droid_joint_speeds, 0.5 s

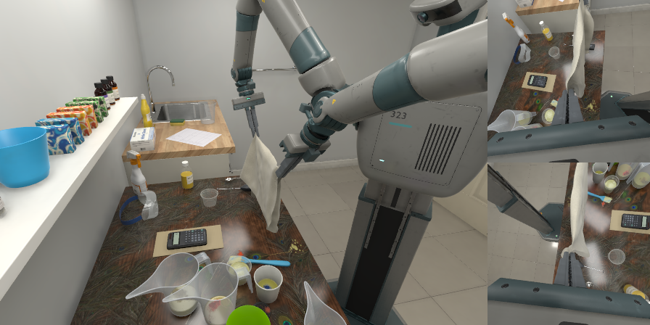R joints -3 147 -106 127 17 44 16, 5 -556 1115, 8 33 -94, 69 -70 -18, 3. L joints 119 -19 -103 116 86 -31 23, 234 -321 1115, -14 -51 -85, -88 46 -14, 3. Torso joints 797. Camera 862 -38 1508, -73 -50 -46, -56 83 0

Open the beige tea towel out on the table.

[0.00, 0.00, 0.00, 0.00, 0.00, 0.00, 0.00, 0.96, 0.00, 0.00, 0.00, 0.00, 0.00, 0.00, 0.00, 0.96, 0.000]
